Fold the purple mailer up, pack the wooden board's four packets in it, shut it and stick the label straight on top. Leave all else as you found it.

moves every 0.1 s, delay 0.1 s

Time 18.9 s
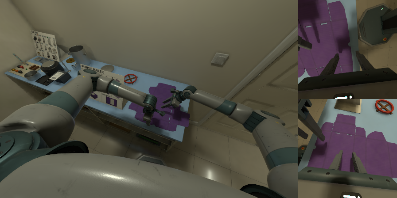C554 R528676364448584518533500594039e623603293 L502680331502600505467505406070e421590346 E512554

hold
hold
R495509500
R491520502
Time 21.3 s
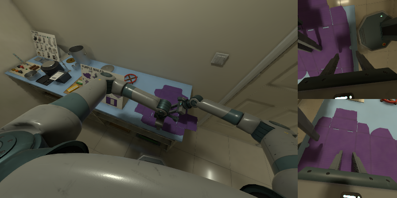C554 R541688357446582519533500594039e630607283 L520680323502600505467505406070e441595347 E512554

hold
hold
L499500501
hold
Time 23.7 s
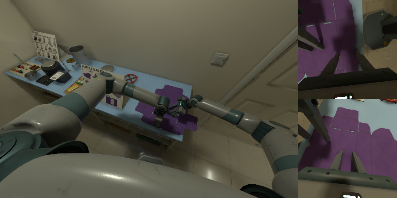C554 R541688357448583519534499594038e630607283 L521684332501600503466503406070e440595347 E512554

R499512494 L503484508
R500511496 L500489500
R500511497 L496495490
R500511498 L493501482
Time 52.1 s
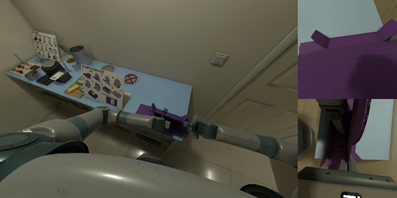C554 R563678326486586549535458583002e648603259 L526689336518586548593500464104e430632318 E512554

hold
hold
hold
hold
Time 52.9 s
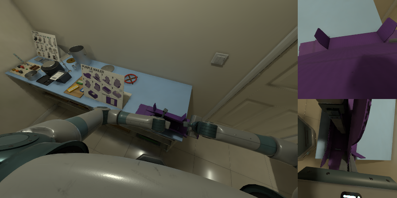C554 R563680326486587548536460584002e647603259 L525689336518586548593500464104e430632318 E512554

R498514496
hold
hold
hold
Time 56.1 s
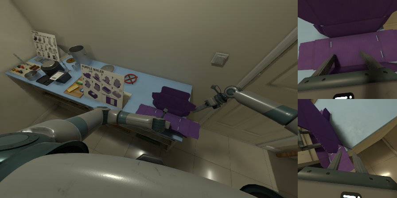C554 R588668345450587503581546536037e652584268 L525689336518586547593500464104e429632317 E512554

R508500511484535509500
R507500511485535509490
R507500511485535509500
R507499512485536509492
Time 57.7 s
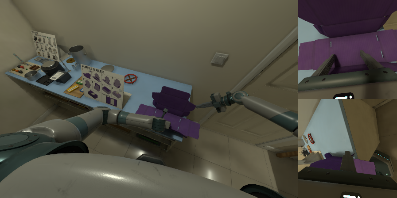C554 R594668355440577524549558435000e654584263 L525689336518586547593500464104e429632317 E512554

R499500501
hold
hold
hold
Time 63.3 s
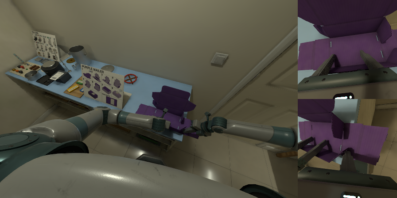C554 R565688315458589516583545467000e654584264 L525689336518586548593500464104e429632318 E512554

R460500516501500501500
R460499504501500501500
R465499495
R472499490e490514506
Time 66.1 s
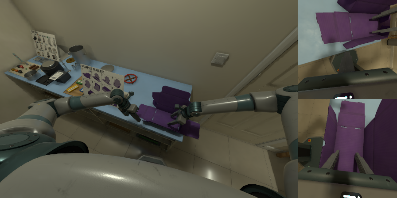C554 R541685334462591515539501592065e631572302 L482673325540590485584457466000e374606309 E512554

R498518500 L497504492
R498514497
R498514495
hold
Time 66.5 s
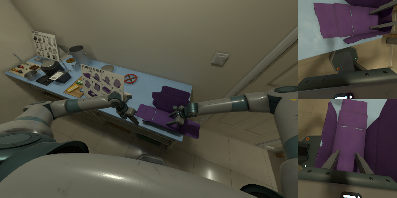C554 R539689335462591515537500593065e629575304 L479675322540590484583456466000e371606307 E512554

hold
R498514495
hold
hold
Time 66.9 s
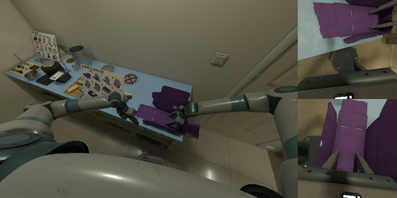C554 R539689336462591515537500593065e629575304 L479676322540590484583457466000e372606307 E512554

L501519498
L506537497
L522540497e524525501
L538528503e535527511
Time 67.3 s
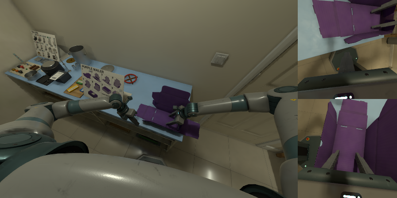C554 R539689336462591515537500593065e629575304 L480680322540590484583456466000e373608307 E512554

L534513523
L523505544500500500500
L519502557500500499500
L527500557
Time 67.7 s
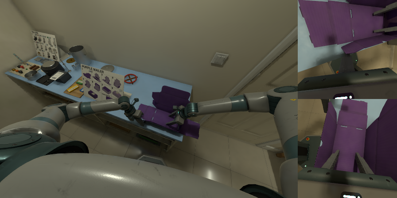C554 R539689336462591515537500593065e628575304 L489688327540590483583456466000e383615311 E512554

L539502543500499499500
L547502526499499499500
L548500508
L543499494
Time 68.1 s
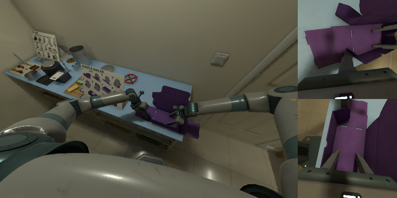C554 R539689335462591515537500593065e629575304 L500688342542589482583455467000e395617319 E512554

L535499481501500499500
L527498473
L518498470500500498500
L511499472
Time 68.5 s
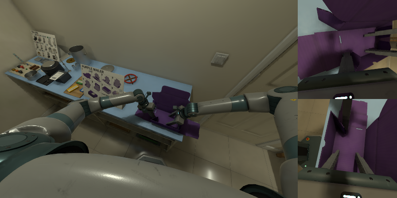C554 R539689335462591515537500593065e628575304 L512688338542589482582454467000e404621321 E512554

L505499480
L502499492
L502499517e507494510
L503499540
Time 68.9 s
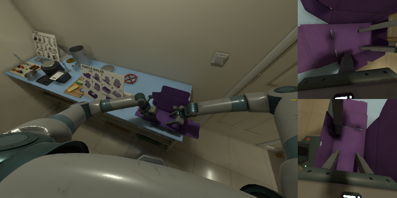C554 R539689335462591515537500593065e628575304 L515688332544588483582453467000e405623319 E512554

L495498555
L482497556500498500500
L467496548498490499500
L458494541496479498500
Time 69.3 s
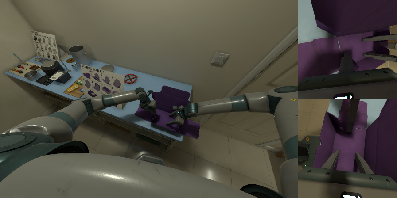C554 R539689335462591515537500593065e628575304 L514687346544588482582453467000e407619324 E512554

L464493541494470498500
L477492546492464497500
L491490553492461497500
L499490556491460496500
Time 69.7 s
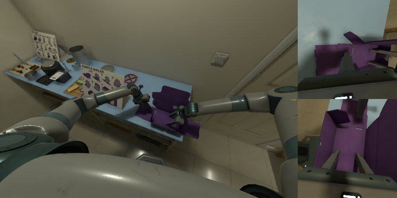C554 R539689335462591515537500593065e629575304 L503685360549586490586450494000e399617321 E512554

L504489558492459496500e511502504
L507489557492460496500
L520490552493465497500
L534493541494472498500
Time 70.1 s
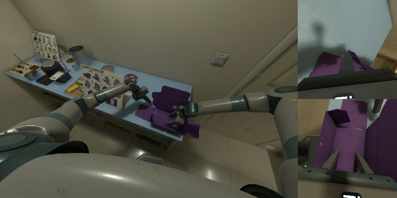C554 R539689335462591515537500593065e628576304 L503682378554584505577448537000e401618322 E512554

L544496514497483499500
L542498488
L519500473502500500500
L493502472503505501500
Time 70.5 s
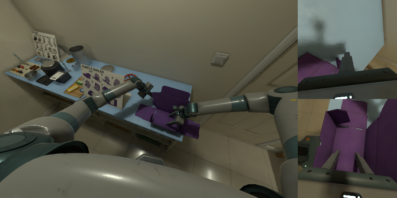C554 R539689335462591515537500593065e628576303 L515681386553584513565449557000e412620324 E512554

L471503477504508502500
L465503477504510502500
L470503471504512502500e466493489
L479503463504513502500
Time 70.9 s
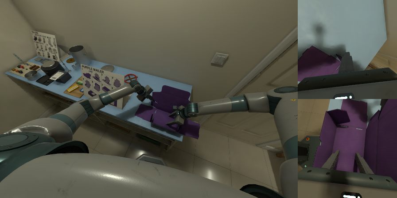C554 R539689335462591515537500593065e629576304 L511681378553584513569448551000e405621321 E512554

L487502458505514502500
L492502456505515503500
L499504462506517503500
L506505468506519503500
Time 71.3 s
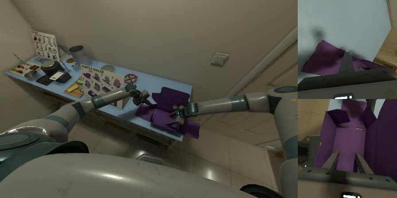C554 R539689335462591515537500593065e628575304 L505682365553584510577448537000e396620316 E512554

L512506474507521503500
L516506477507521503500
L519506482507522502500
L522506486507521502500
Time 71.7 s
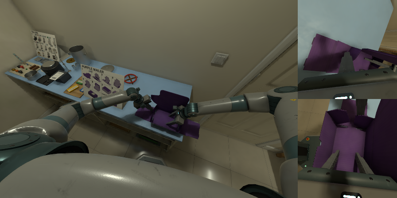C554 R539689335462591515537500593065e629575304 L508684356551586506584449515000e396620317 E512554

L524506491507521502500
L526505494508522502500
L527506499508525502500
L530506504509528501500e534492524
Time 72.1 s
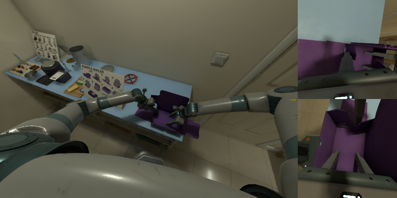C554 R539689335462591515537500593065e628575304 L515686353550587501586450490000e403620320 E512554

L529505509507521501500
L525502512
L516500509502505500500
L506499502
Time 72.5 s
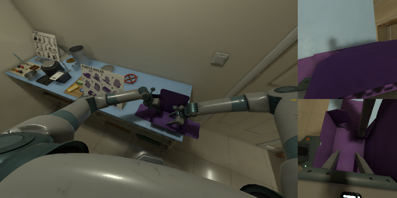C554 R539689335462591515537500593065e628575304 L524687355548587496581453465000e413618327 E512554

L492497483500500501500
L481491465500500503500
L478474462501500508500
L482455472502500512500
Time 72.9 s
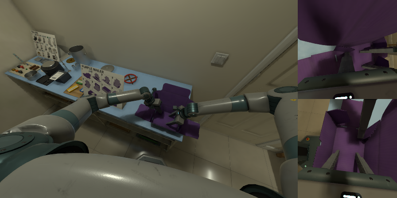C554 R539689335462591515537500593065e628575304 L524687351547588495581455464000e412618326 E512554

L484443490502500516500
L479442503501500518500e513462533
L465458514501500518500e504462528
L449476521501500518500
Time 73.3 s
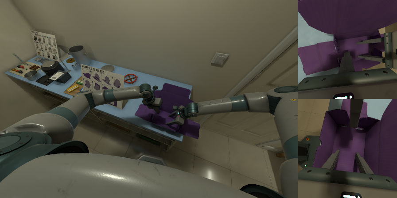C554 R539689336462591515537500593065e628575304 L518671345534594497587468463000e412611332 E512554

L437494525501500518500
L433504527501500518500
L435515527502500518500
L439524525502500517500
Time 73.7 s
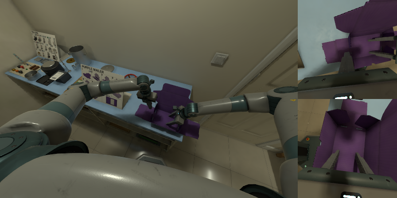C554 R539689335462591515537500593065e628576304 L500666352515599499592486462000e407602337 E512554

L441532524501500513500
L443534523
L450531520e473498488
L461524515501500501500
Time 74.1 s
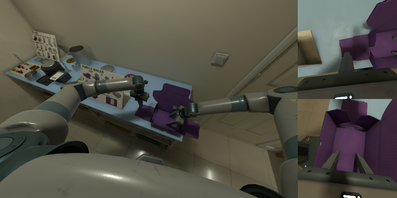C554 R539689335462591515537500593065e628576304 L481675360499600500593501462000e401600335 E512554

L476515508
L487508504
hold
hold
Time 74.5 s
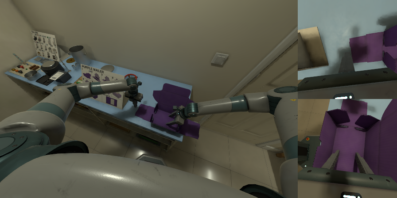C554 R539689335462591515537500593065e629576304 L471682364498600500593502462000e395600332 E512554

hold
hold
L500508499
L500516499
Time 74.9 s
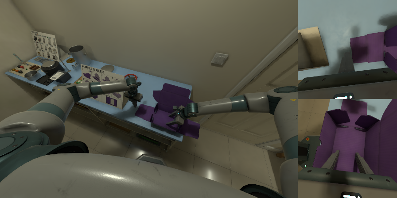C554 R539689335462591515537500593065e628576304 L471682364498600501593502462000e394600332 E512554

L501524499500500501500
L502525500
L505521498
L507513497
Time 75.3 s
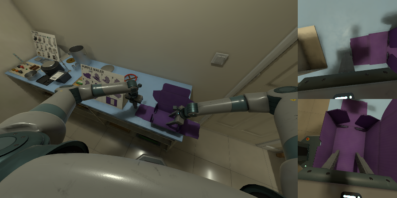C554 R539689335462591515537500593065e628576304 L471688364498600500593502462000e396603331 E512554

R497514496 L509506496
R495514496 L510503496
R494514497 L511503495
R493513497 L510502495
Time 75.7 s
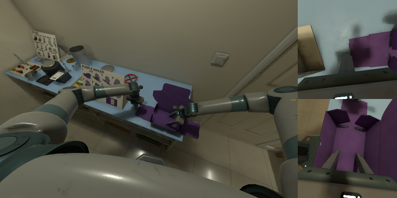C554 R539689336462591515537500593065e629576304 L473691364497600501593504463000e399605331 E512554

R500500500500500500500 L500500500500500500500
hold
hold
hold
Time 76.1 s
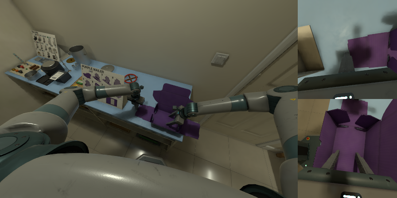C554 R539689335463592515537500593065e628575304 L473691363496600501593504463000e399605331 E512554

hold
R500506498 L496500501500500499500
R500511497 L493500501
L496501500500500499500
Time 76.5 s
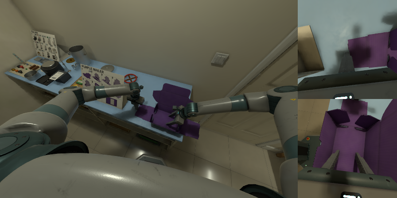C554 R539689335462591515536500593065e628575303 L473691363497600501593504463000e398605330 E512554

R499512497 L503503497
L508503496
R498511498 L510503495
R497511498 L511501495
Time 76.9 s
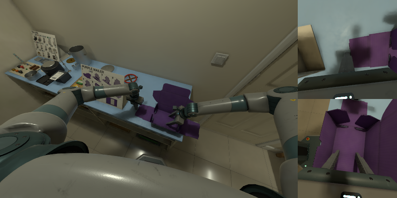C554 R539689335462591515537500593065e629576304 L472691364497600501593503463000e398605331 E512554

R496511498 L510499495
L508493496
L509486496
L511479495
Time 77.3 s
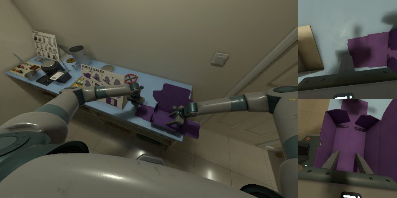C554 R539689335463592515537500593065e628575304 L473691363496600502593505463000e399605331 E512554

L514476494
L517476492
L519477492499500497514
R497510498 L520479491499500496510
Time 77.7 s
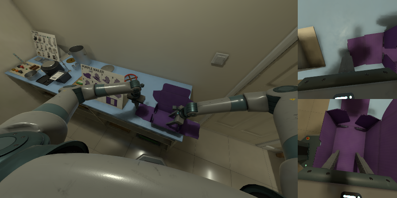C554 R539689335463592515537500593065e628575304 L475684362495600502593505463000e399603332 E512554

L521482490498501494519
R497510498 L520487491
L517492492498501496533
R498511498 L514499493499500498500
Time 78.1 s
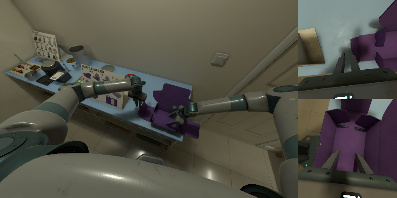C554 R539689336463592515536500593065e628575305 L479676361498600501593502463024e400601334 E512554

R499511497 L510501495500500499508
L507504497
R500511497 L506504497500500500507
L507493497e506496505
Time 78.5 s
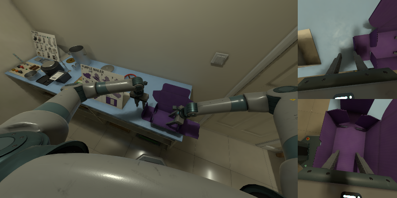C554 R539689335462591515536500593065e628575304 L483676359500600501593500463047e402602334 E512554

L509480496
L515470493
L522469490500500500504
L531475487
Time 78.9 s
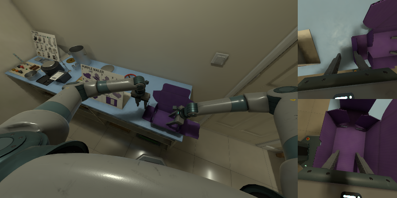C554 R539689335462591515536500593065e628576304 L486672358500600500593500463054e404601336 E512554

L536482486500500499500
L538492485499500497500
L536499486499500493506
L533507487499500490500
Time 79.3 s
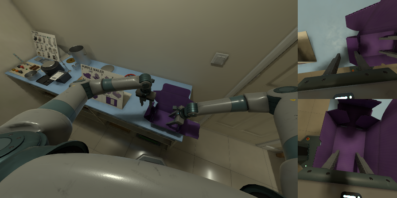C554 R539689335462591515536500593065e628576304 L496665353501600500593500463058e412601339 E512554

L529513489498500487504
L522517493497500485500
L515518497496500486500
L508514500496500489500
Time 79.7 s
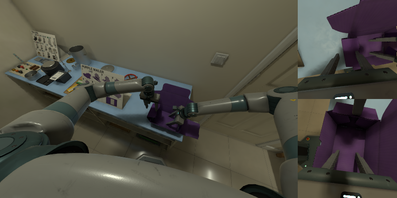C554 R539689335462591515536500593065e628576304 L506669350513599498592487463067e414606337 E512554

L504509501497500493500
hold
hold
L500503501
